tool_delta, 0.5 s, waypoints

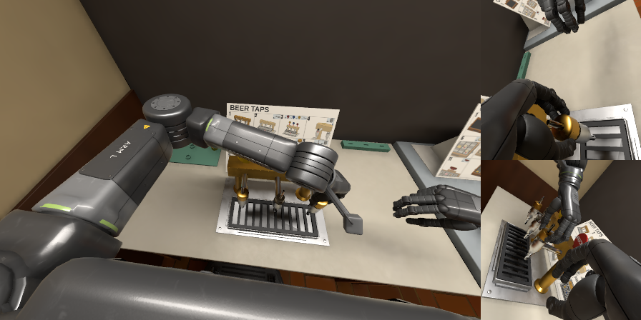R 410 403 129, -36 91 18, -82 -40 41, 26, tips 15 26 124, 24 67 126, 7 68 126, -10 40 66, -21 39 60. L 223 427 180, -1 100 0, -94 -1 -33, 30, tips 15 -24 124, 25 -68 126, 6 -69 125, -10 -41 57, -22 -41 52. Base. Head 7 52. Camera 625, 0 80 60, 100 1 0

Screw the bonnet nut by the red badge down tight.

R500500500500500500501t500499500i500499500m500500500r500500500l500500500 L499500500500500572485t500489498i499507498m500505498r500498498l500500500 B500500500 E499500
